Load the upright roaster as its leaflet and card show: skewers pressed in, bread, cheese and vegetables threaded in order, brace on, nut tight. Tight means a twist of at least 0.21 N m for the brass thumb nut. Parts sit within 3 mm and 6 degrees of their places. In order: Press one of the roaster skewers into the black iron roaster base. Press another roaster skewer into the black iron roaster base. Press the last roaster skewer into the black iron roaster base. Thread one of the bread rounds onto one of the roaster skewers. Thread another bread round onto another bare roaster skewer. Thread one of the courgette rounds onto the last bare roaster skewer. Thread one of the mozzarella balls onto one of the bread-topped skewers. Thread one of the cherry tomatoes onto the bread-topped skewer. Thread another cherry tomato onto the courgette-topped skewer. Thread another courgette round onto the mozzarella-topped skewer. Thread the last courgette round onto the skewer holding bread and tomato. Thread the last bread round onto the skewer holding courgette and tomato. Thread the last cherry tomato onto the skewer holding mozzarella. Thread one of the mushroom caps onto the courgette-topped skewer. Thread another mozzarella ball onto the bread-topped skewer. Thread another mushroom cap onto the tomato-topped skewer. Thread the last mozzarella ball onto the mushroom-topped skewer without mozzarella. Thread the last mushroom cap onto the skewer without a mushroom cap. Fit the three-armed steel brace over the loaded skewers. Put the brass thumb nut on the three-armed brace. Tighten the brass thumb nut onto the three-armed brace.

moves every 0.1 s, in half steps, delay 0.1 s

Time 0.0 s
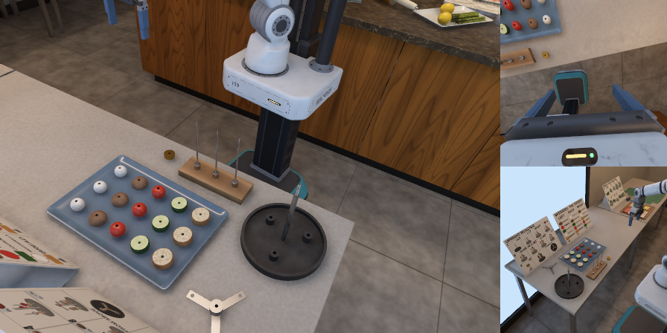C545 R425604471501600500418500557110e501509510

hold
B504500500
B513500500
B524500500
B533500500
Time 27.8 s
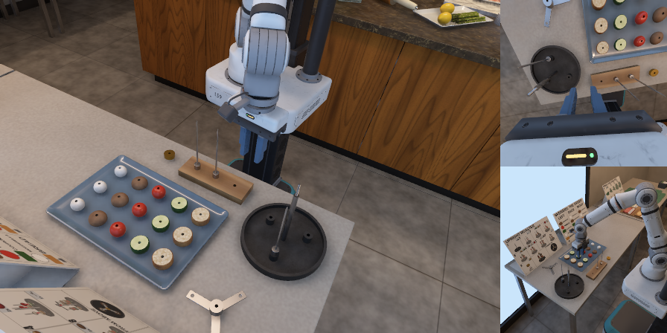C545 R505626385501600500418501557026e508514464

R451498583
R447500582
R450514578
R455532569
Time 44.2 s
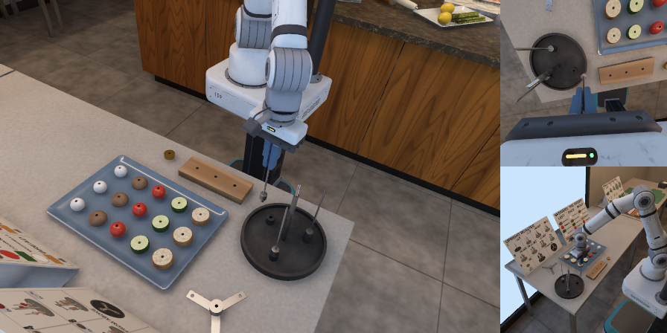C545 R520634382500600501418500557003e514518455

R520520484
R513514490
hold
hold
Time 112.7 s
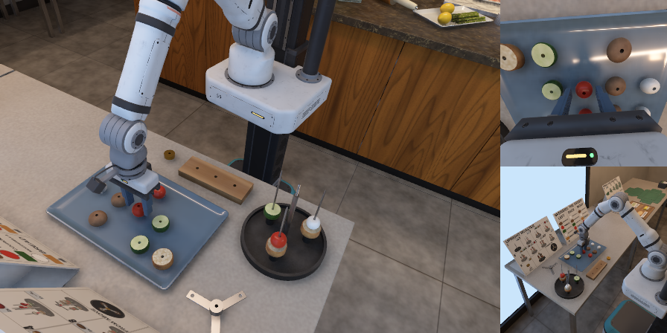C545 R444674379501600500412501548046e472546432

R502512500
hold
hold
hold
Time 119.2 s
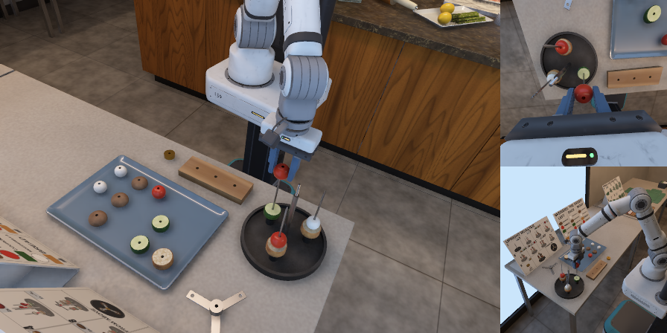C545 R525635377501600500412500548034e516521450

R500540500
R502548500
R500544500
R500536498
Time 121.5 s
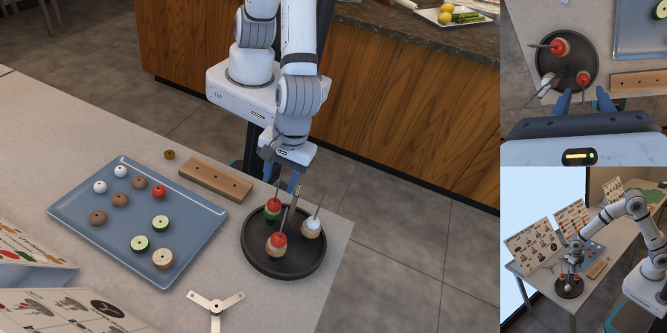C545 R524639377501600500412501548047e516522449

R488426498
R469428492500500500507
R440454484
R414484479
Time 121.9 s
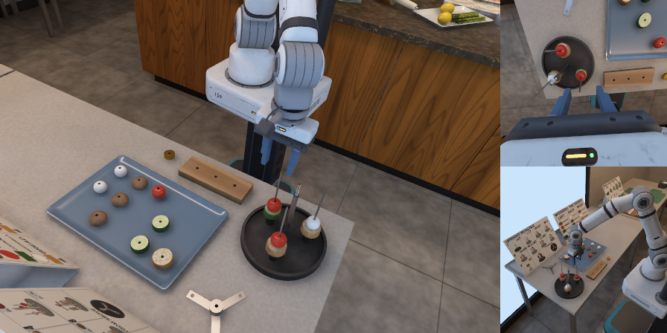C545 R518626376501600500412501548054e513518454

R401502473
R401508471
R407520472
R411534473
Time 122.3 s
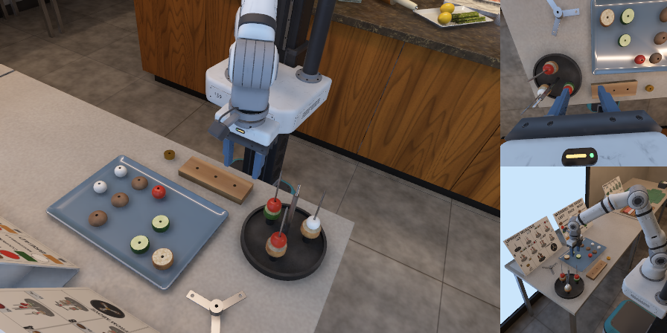C545 R501627371501600500412501548054e507520451

R416548475
R420556478
R424558478
R424558478
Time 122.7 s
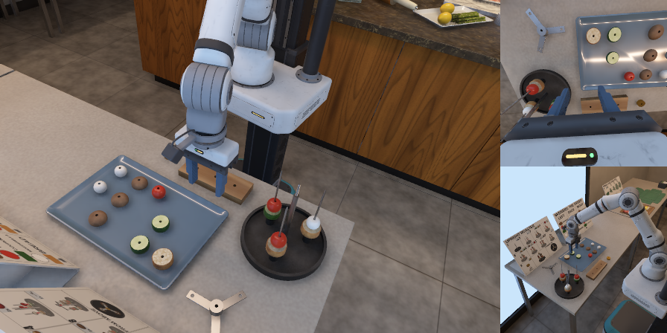C545 R483637365501600500412501548054e499526443

R422558478
R422560480
R422562480
R424562480
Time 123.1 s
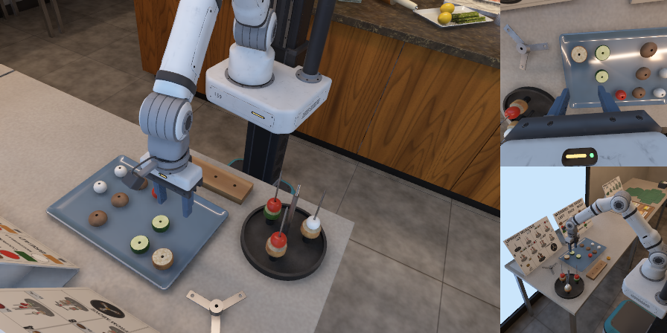C545 R468649361501600500412501547054e490535434

R426564479
R428566477
R446568481
R467566488
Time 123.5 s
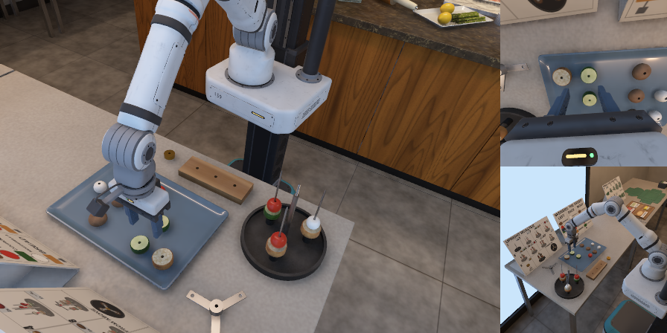C545 R452663356501600500412501548054e481547426

R487558494
R494550499
R498536500
R500522500
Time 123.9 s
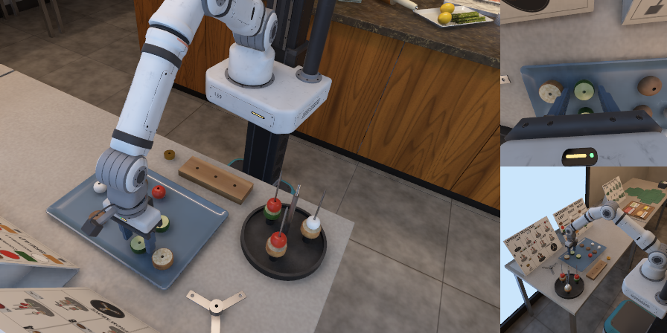C545 R449675355501600500412501548054e477556421

R502510500
hold
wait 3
R500500500500500500496
R498500502
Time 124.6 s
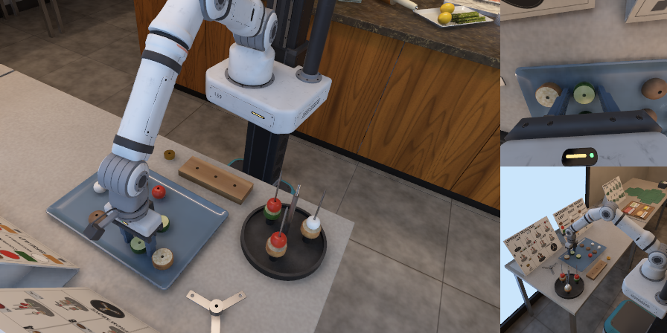C545 R450677355501600500412501548054e476558420

hold
R498498502500500500496
hold
R500500500500500500496
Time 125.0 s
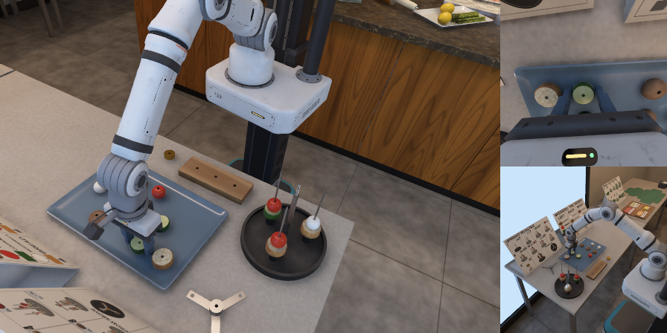C545 R449677355501600500412501548046e476558421

hold
R500500500500500500496
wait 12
R500492500
R500482502
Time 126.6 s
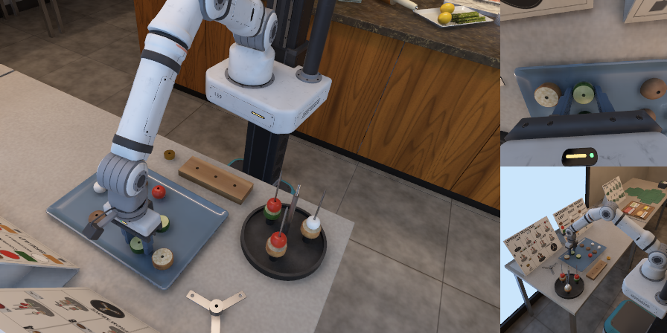C545 R449677355501600500412501548043e476558421

R500470502
R502460502
R506446501
R514432502
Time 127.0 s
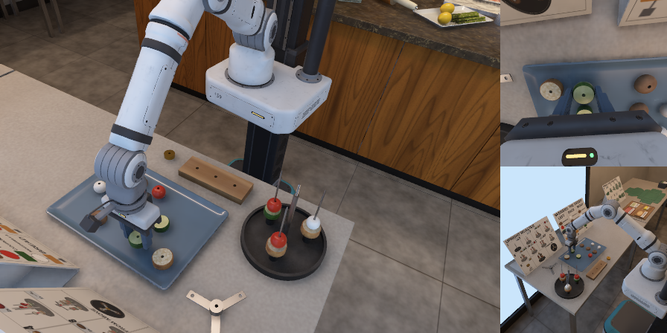C545 R449670355501600500412501548043e477555422

R532424504
R548422504
R560424506
R565428508
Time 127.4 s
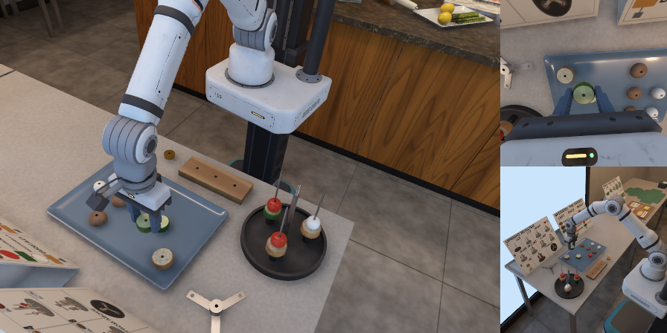C545 R457655356501600500412501548043e482545427

R569430511
R571432509
R574434505
R572436505
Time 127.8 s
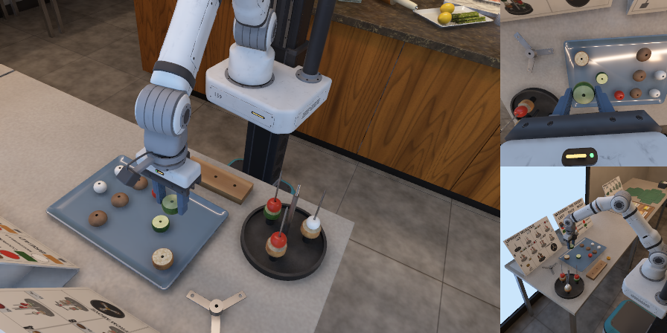C545 R471640358500600500412500548043e491535434

R574438507
R577440510
R586448509
R590460505
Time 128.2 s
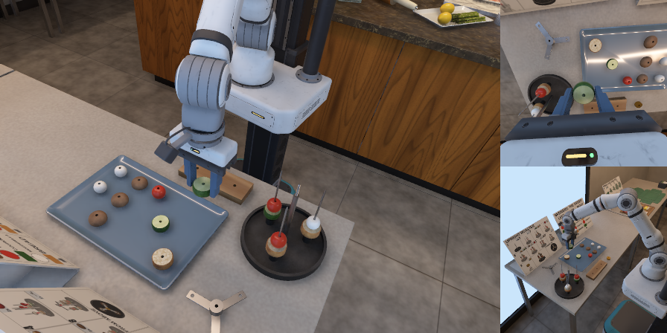C545 R489627360500600500412500548043e501527442

R592476506
R592488510
R593496512
R595502512
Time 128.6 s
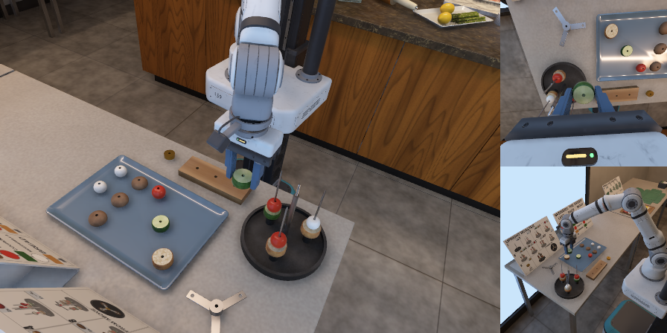C545 R508623362500600500412500548043e509524445

R596502508
R598500508
R598500508
R597500510
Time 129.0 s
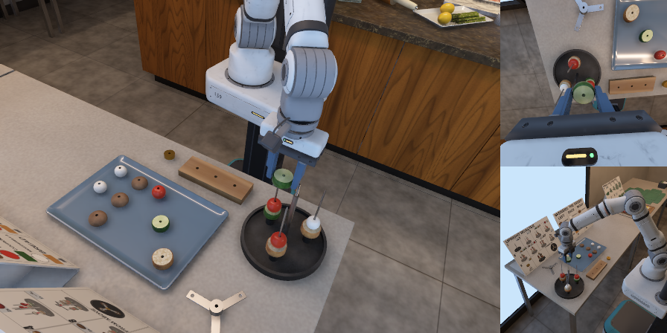C545 R525624363500600500412500548043e515524446

R590500507
R578500506
R558508503
R540518503
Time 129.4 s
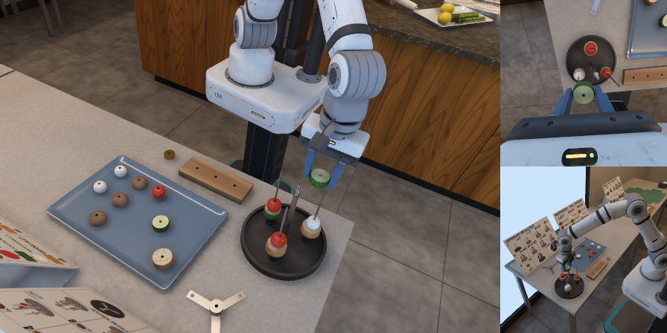C545 R544624365500600500412500548043e524525446

R520522503
R508520501
hold
hold
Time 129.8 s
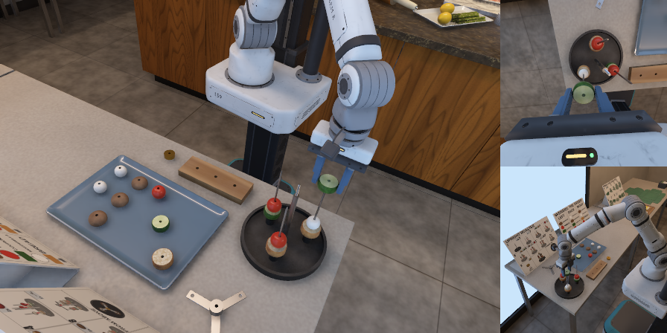C545 R547628365501600500412501548043e525526445

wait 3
R500502500
R500506500
R500510498
R500510500
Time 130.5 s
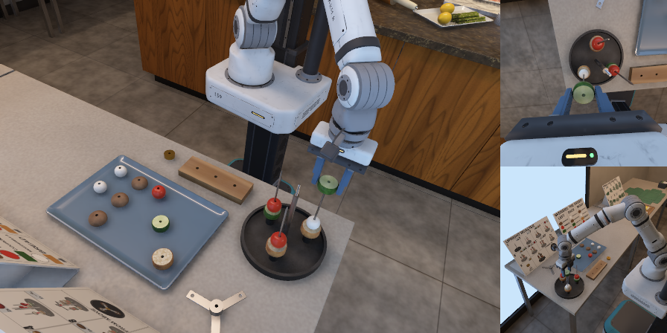C545 R547629365501600500412501548043e526526444

R500512500
R500512502
R500512502
R500512502
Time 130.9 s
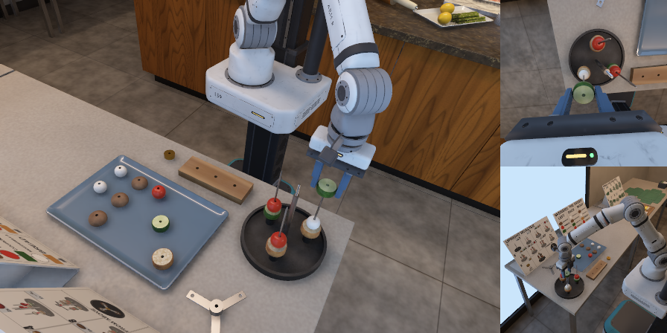C545 R547631365501600500412501548043e526527443

R500510500
R500506498
R500502498
hold
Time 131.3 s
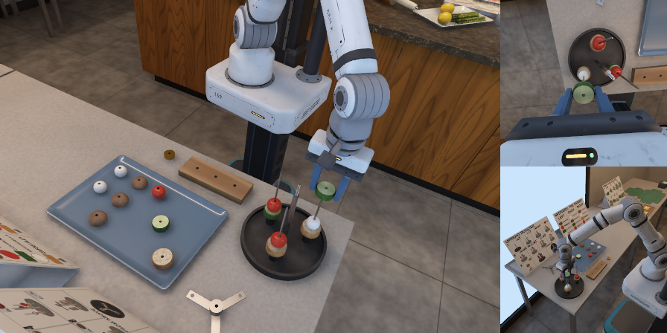C545 R547633365501600500412501548043e526527442

hold
R500504502
R498512502
R500520500
R500526500
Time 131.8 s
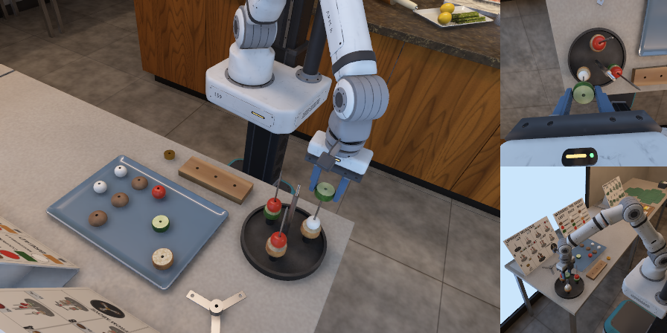C545 R547635366501600500412501548043e526528442

R502536502
R500546502
R500544500
R498536498
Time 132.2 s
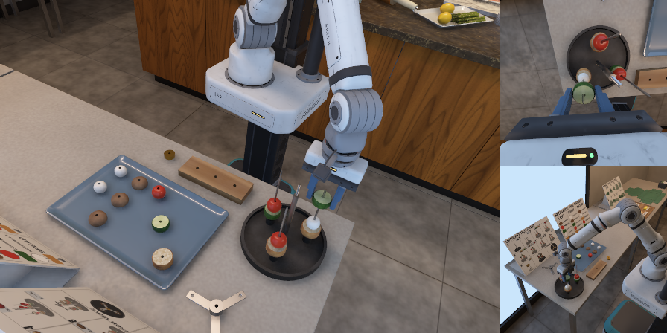C545 R547643366501600500412501548043e527531438

R498526498
R500518500
R502510500
hold
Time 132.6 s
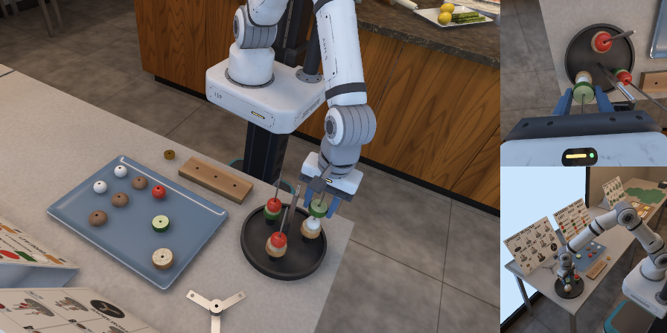C545 R547648365501600500412501548043e527533436

hold
hold
R500498500500500500514
R500500500500500500512
hold
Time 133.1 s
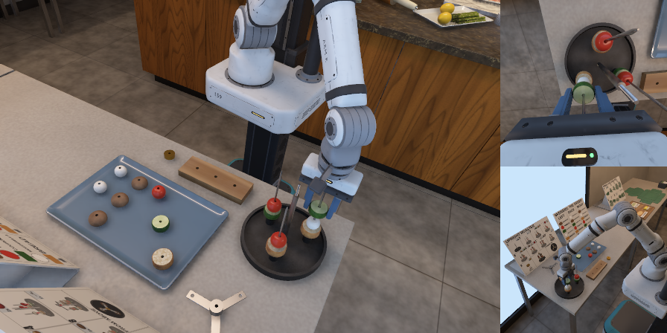C545 R547648365501600500412501548047e528533436

hold
hold
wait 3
R498490500
R498480500
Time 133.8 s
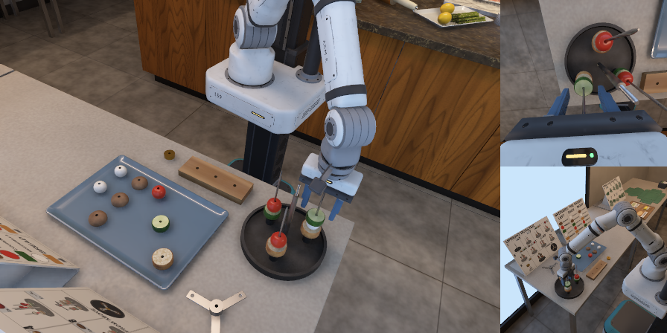C545 R547648365501600500412501548055e528533436

R500466500
R504456502
R504440501
R500428502
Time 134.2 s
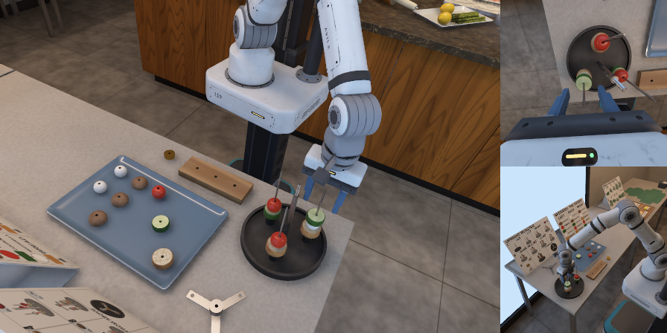C545 R547639365501600500412501548055e527529440

R485418504
R467420506
R437448504
R409482503
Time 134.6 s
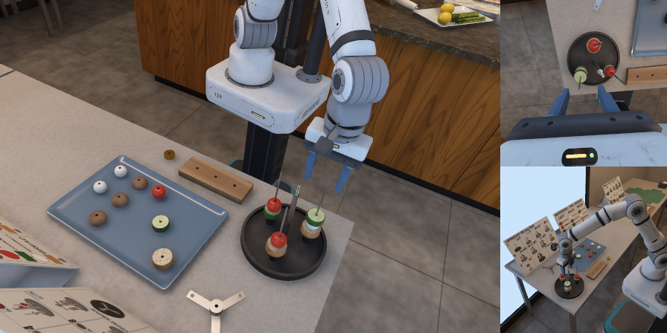C545 R543625366501600500412501547055e524525446

R393502503
R388504506
R394502509
R398502509
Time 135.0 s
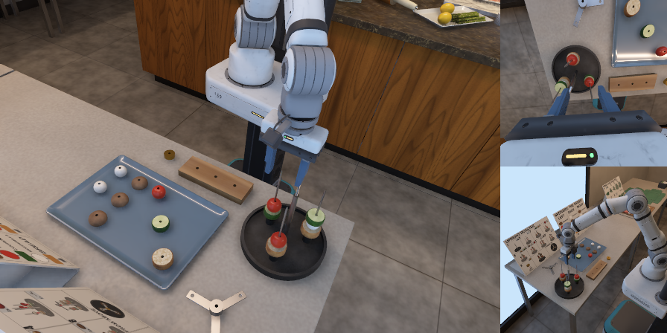C545 R521625367501600500412501548055e515522448

R398504507
R398508507
R401520505
R407536504
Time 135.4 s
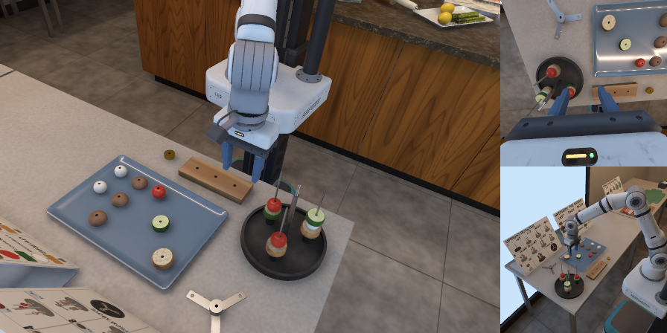C545 R500626368501600500412501547055e507522449

R415552505
R423566504
R429572505
R429576505
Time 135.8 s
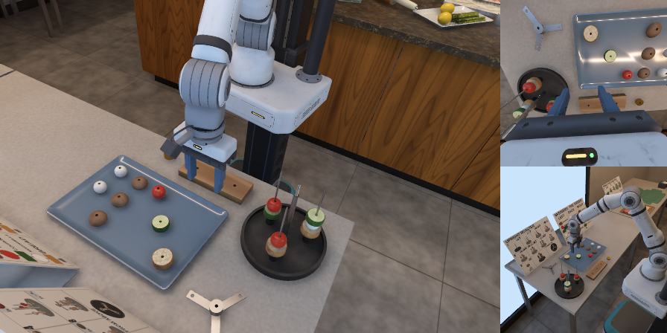C545 R481639369501600500412501548055e497527442

R429576505
R429578507
R429580507
R431580505
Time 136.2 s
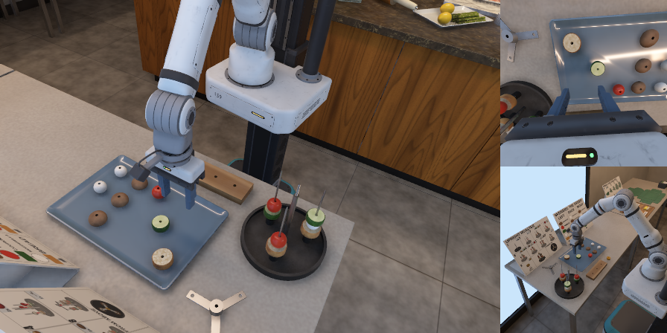C545 R466656370501600500412501547055e488535435

R447578505
R467574506
R485562504
R496550501
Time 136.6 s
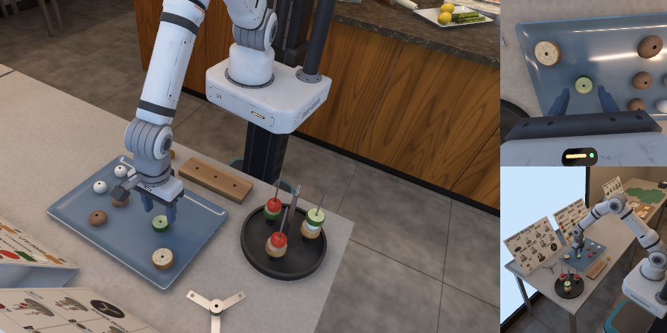C545 R458671371501600500412501547055e481544429

R500536498
R500526498
R500514498
R500504500
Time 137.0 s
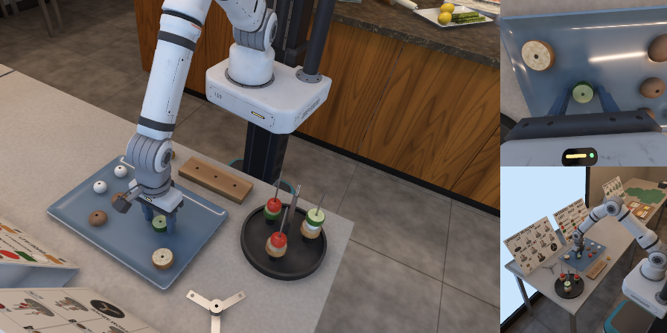C545 R458677370501600500412501548055e480548426

hold
hold
hold
R502498500500500500496
hold
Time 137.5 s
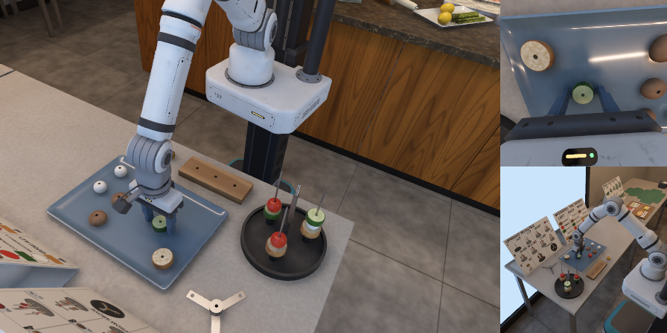C545 R458677370501600500412501548054e480548426

hold
R500500500500500500496
hold
R500500500500500500496
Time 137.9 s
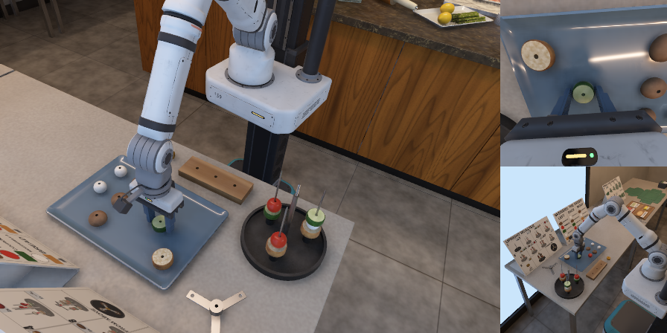C545 R458677370501600500412501548047e480547426

hold
R500500500500500500496
hold
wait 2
R500492500
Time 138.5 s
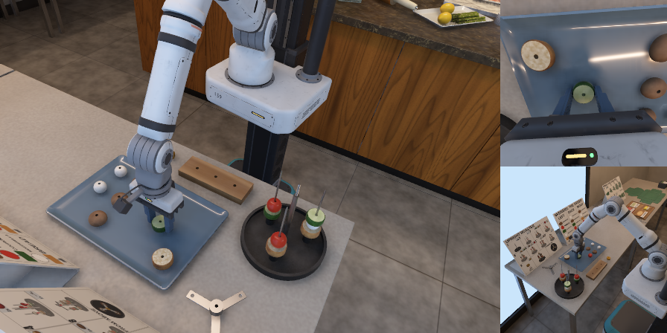C545 R458677370501600500412501548042e480548426

R500482500
R500468500
R500456500
R506442501
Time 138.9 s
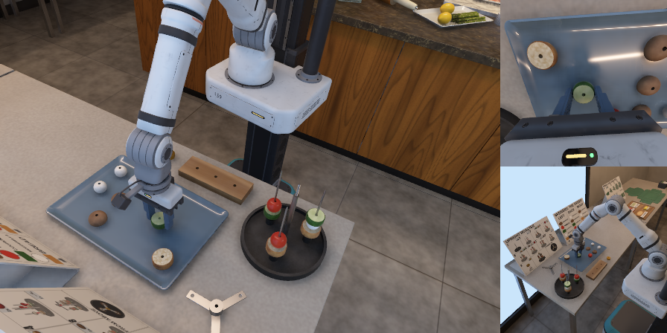C545 R458671370501600500412501548042e481544429

R514432500
R531422496
R543418491
R554416487
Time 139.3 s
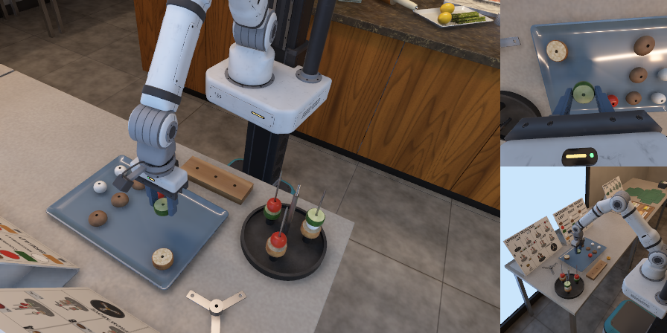C545 R462658370501600500412501548042e485538433

R559418483
R561422482
R561426480
R563426480
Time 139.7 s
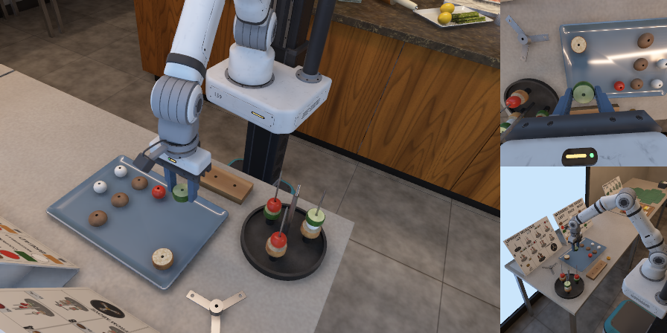C545 R476639366500600500412500548042e495529441

R567424480
R573432481
R577444478
R588466475
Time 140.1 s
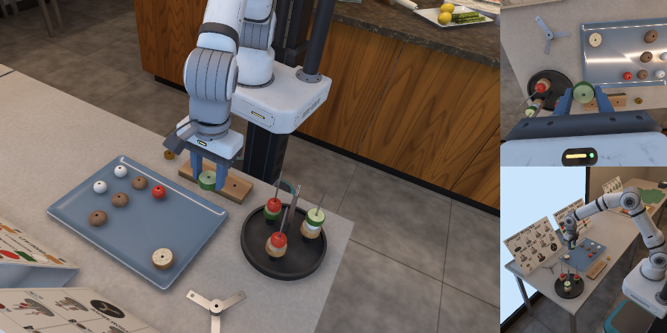C545 R491626362500600500412500548042e502525444

R598484474
R600498474
R594502474
R584506476
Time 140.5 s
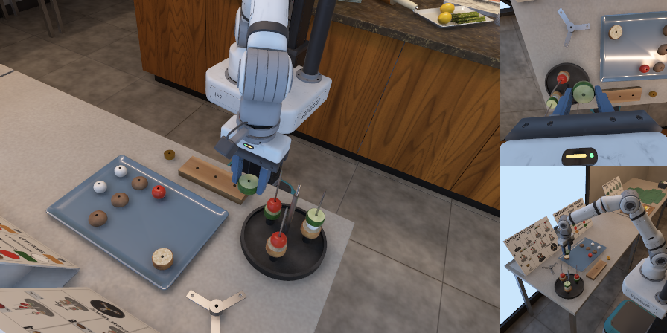C545 R508624357500600500412500548042e508526442

R575508481
R561508484
R546510488
R528512489
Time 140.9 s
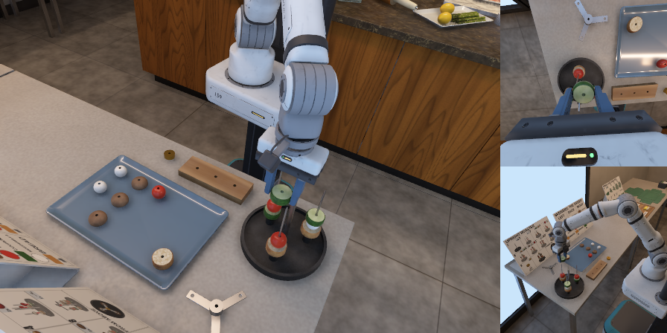C545 R524626353500600500412500548042e516530438

R513514494
R504510499
hold
hold
